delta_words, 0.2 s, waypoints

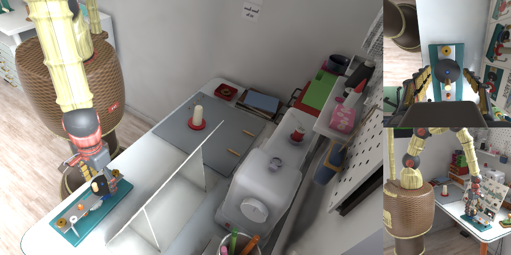R -231 712 434, 0 100 0, 84 0 -54, 90. Base. Camera 1542, 6 71 70, 100 -8 0

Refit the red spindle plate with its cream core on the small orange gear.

R right 6 up 18 away 5 tipaway 0 open 8
